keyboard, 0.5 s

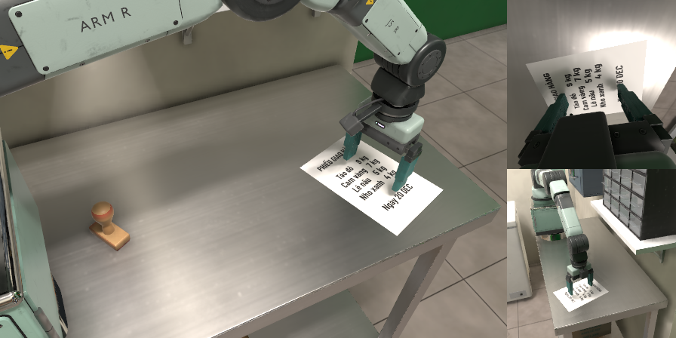R 228 541 556, 0 100 0, 69 0 -72, 94. Camera 572, 2 71 71, 100 -3 0

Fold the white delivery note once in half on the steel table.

> f18 x5
